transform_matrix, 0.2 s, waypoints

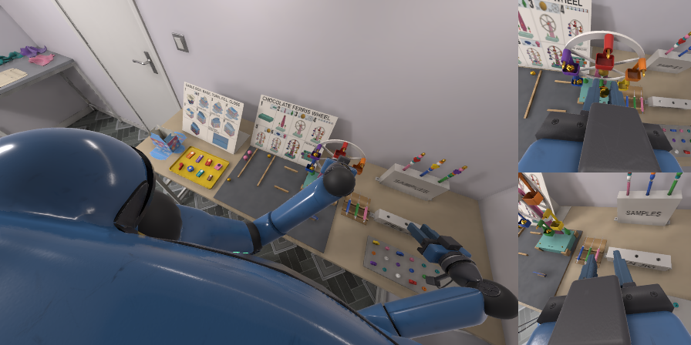R 480 -393 218, 80 28 -53, 33 -94 0, 33. L 554 -67 307, 78 -6 -62, -8 -100 -1, 20. Base. Camera 93 31 823, 49 24 -84, 44 -90 0
right matrix: 0.500 0.334 0.799 0.480 0.178 -0.943 0.282 -0.393 0.848 0.002 -0.531 0.218; gripper: 0.033
left matrix: 0.615 -0.080 0.784 0.554 -0.054 -0.997 -0.059 -0.067 0.787 -0.006 -0.618 0.307; gripper: 0.020
base: 0.000 0.000 0.000

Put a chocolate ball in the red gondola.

right matrix: 0.500 0.334 0.799 0.480 0.178 -0.942 0.283 -0.393 0.848 0.001 -0.531 0.218
left matrix: 0.603 -0.025 0.797 0.581 -0.014 -1.000 -0.020 -0.071 0.797 0.001 -0.603 0.321; gripper: 0.015
